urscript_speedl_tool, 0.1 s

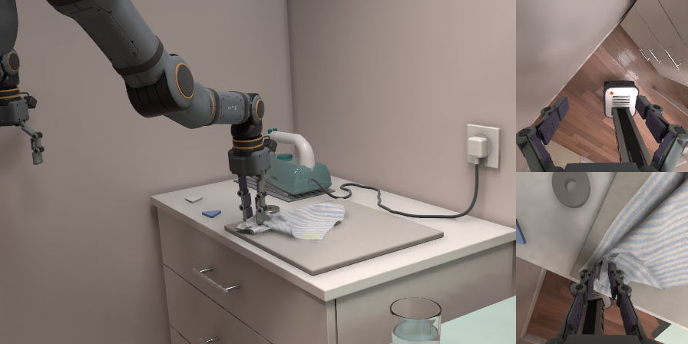R -36 422 1391, 2 100 7, 83 2 -55, 21. L -569 299 1485, 0 100 0, 97 0 -25, 106. Camera 1312, -2 23 97, 100 7 0

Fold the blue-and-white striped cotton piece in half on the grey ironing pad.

speedl(in_tool([0.000, 0.000, 0.000, 0.03, 0.03, 0.00]), a=5) # right
rq_move(227) # right
speedl(in_tool([0.000, 0.000, 0.000, 0.00, 0.00, 0.00]), a=5) # left
rq_move(0) # left
